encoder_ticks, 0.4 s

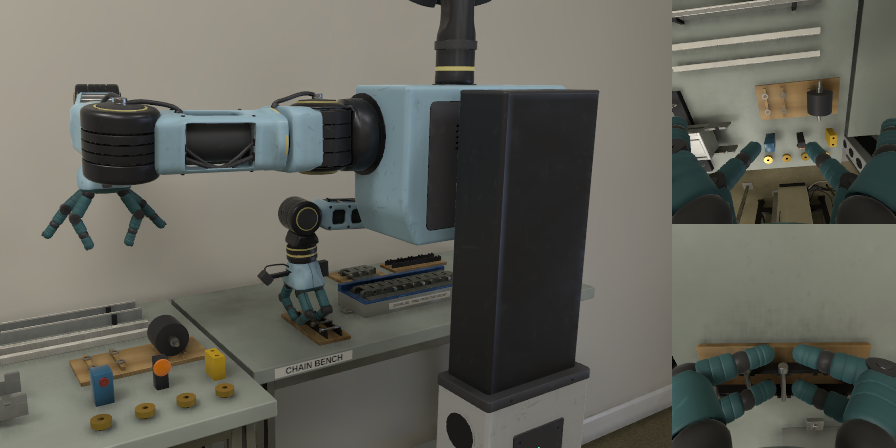R joints 50 -8 -85 81 49 -96 88, 323 120 11, 0 -5 -100, 100 -4 0, 14, tips 19 -15 109, 19 15 109, -19 15 109, -19 -15 109. L joints 89 96 -82 109 -88 97 -83, 372 475 221, 0 0 -100, -11 -99 0, 112, tips 19 92 115, 19 -92 115, -19 -32 131, -19 31 132. Torso joints 766. Base. Camera -739 708 483, 83 -51 -22, -52 -85 1
2616,1962,1085,2970,2604,954,3050,14,19,-15,109,19,15,109,-19,15,109,-19,-15,109,3059,3140,1114,3285,1049,3147,1102,112,19,92,115,19,-92,115,-19,-32,131,-19,31,132,766,0,0,2048

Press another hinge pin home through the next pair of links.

2612,1957,1081,2957,2599,963,3046,14,19,-15,109,19,15,109,-19,15,109,-19,-14,109,3059,3140,1114,3286,1049,3147,1102,112,19,92,115,19,-91,115,-19,-32,131,-19,31,131,766,0,0,2048
